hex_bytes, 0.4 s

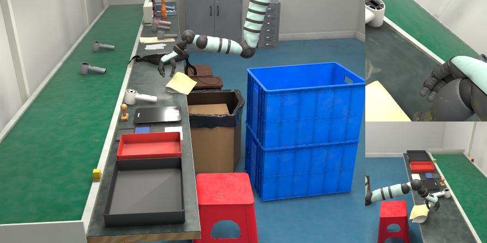R -111 721 2188, -5 100 0, -100 -5 0, 26, tips 15 27 124, 22 67 125, 5 67 125, -13 67 122, -32 68 110. Base. Camera 792, -2 42 91, 100 4 0

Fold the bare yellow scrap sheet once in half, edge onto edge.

8B263889880481FA47BA6800800800800800800800800800800800800800800800800800800
